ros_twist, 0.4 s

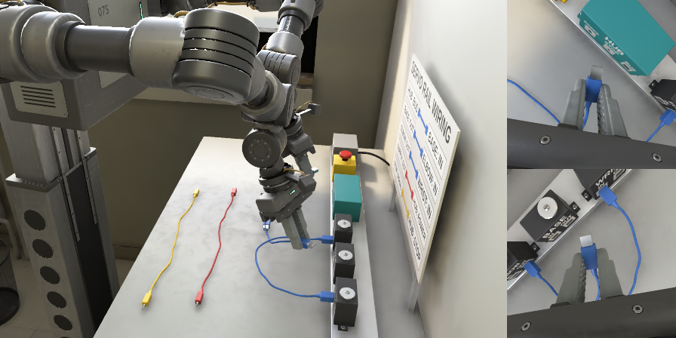R 550 -129 111, 39 -8 -92, -36 -93 -7, 15. L 513 131 116, 34 19 -92, 61 -79 6, 15. Base. Camera 656 -846 681, -24 84 -50, 96 28 1

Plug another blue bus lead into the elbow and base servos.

right_twist: {linear: {x: 0.023, y: 0.000, z: -0.105}, angular: {x: -0.16, y: -0.20, z: 0.89}}
right_gripper: {position: 0.000}
left_twist: {linear: {x: 0.051, y: -0.209, z: -0.116}, angular: {x: 0.18, y: -0.14, z: -0.89}}
left_gripper: {position: 0.000}
cmd_vel: {linear: {x: 0.000, y: 0.000}, angular: {z: 0.000}}
